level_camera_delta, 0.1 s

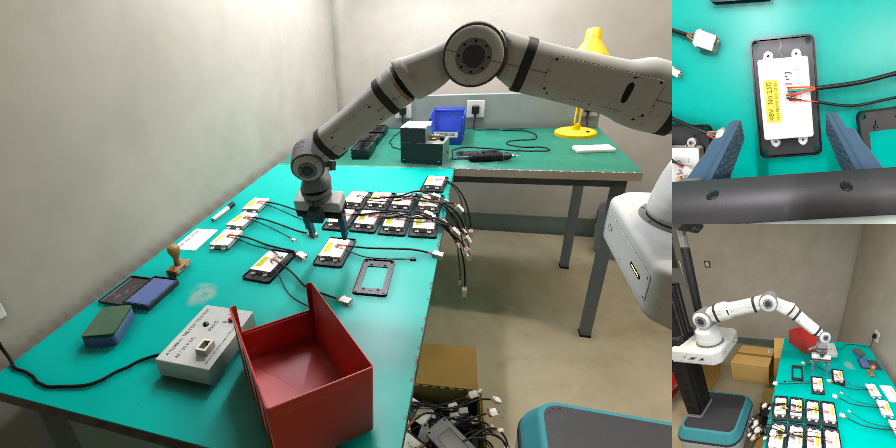R -55 465 925, 10 94 32, 95 0 -30, 74. Camera 541, -3 43 90, 100 8 0

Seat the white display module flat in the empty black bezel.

R500508499500500500500
